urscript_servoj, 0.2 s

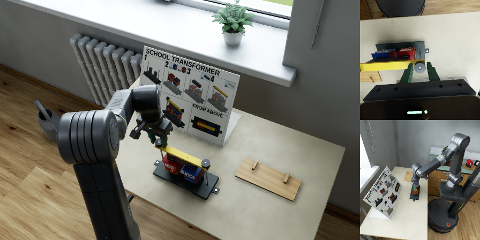R joints -37 30 88 0 62 -149, 472 229 166, 1 0 -100, -11 99 0, 36. Torso joints 405. Base. Camera 11 -308 1110, 47 43 -77, 58 -81 -10
servoj([-0.6481, 0.5190, 1.5420, -0.0068, 1.0769, -2.6030])
rq_move(172)
set_torso([0.405])
set_base([0.000, 0.000, 0.0000])

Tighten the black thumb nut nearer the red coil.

servoj([-0.6485, 0.5184, 1.5418, -0.0069, 1.0775, -2.6004])
rq_move(255)
